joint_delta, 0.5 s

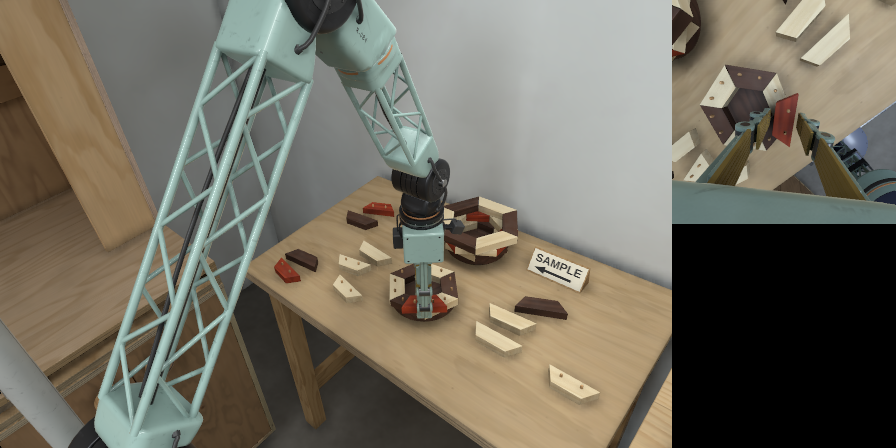R joints -3 36 119 0 26 53, 688 38 81, 0 0 -100, -77 -64 0, 53. Torso joints 155. Base. Camera 44 -459 927, 52 62 -60, 70 -71 -13

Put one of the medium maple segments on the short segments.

R511473490501537503500 B500500500
